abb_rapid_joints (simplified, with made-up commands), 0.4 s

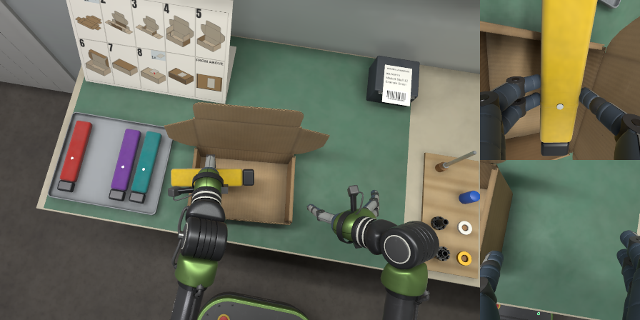R joints -8 5 113 35 -97 79, 557 -96 897, 50 1 -87, 31 -94 17, 126, tips 0 -75 145, 12 74 146, -12 74 147. L joints -5 -6 118 -17 -51 -162, 561 222 887, 39 7 -92, 90 17 39, 38, tips 0 28 145, 12 -27 146, -12 -27 146. Torso joints 604. Base. Camera 391 128 1760, 25 4 -97, 19 -98 1
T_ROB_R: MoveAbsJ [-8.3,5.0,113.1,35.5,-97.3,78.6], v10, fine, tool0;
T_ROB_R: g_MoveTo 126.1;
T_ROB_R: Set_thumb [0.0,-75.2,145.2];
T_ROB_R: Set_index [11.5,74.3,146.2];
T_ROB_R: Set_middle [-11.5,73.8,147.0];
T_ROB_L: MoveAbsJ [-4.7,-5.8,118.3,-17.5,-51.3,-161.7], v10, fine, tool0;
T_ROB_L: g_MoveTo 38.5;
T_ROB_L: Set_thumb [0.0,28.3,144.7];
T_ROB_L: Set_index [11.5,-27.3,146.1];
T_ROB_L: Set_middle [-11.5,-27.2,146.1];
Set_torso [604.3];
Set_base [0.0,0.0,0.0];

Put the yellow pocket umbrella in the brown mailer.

T_ROB_R: MoveAbsJ [-8.3,4.9,113.2,35.5,-97.3,78.6], v10, fine, tool0;
T_ROB_R: Set_thumb [0.0,-75.3,145.2];
T_ROB_R: Set_index [11.5,74.0,145.9];
T_ROB_R: Set_middle [-11.5,74.1,147.0];
T_ROB_L: MoveAbsJ [-13.0,-1.8,113.2,-22.1,-50.7,-157.3], v200, fine, tool0;
T_ROB_L: g_MoveTo 23.5;
T_ROB_L: Set_thumb [0.0,7.9,138.3];
T_ROB_L: Set_index [11.5,-10.5,141.2];
T_ROB_L: Set_middle [-11.5,-10.3,141.2];
Set_base [0.1,0.0,0.0];
